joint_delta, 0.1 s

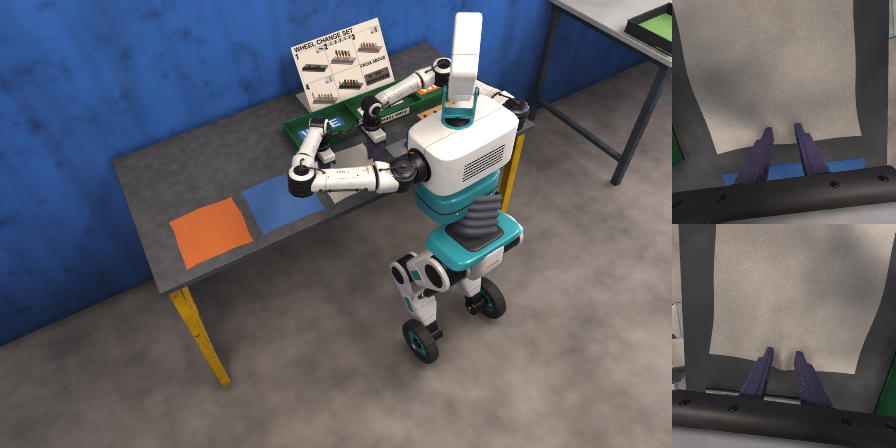R joints 98 -7 -97 81 -81 83 3, 388 113 834, 0 0 -100, 99 -10 0, 35. L joints 107 67 -109 113 -85 84 129, 411 323 834, 0 0 -100, -99 10 0, 35. Torso joints 261. Base. Camera -910 978 2264, 58 -30 -76, -54 -84 -8

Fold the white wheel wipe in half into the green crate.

R498501498501498497500495 L496500498497501497497494 B500500500
